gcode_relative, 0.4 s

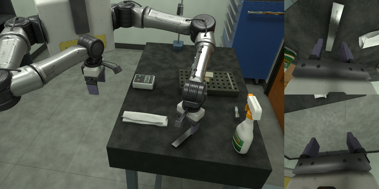R 303 -15 188, 0 0 -100, 81 -58 0, 80. L 566 266 59, 0 0 -100, -95 -32 0, 48. Base. Camera 1060 -175 722, -71 34 -62, 44 90 -1

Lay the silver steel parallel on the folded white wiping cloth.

T2 G91 G1 X5.9 Y-10.3 Z-32.8 A0.0 B0.0 C-0.4 S44.4
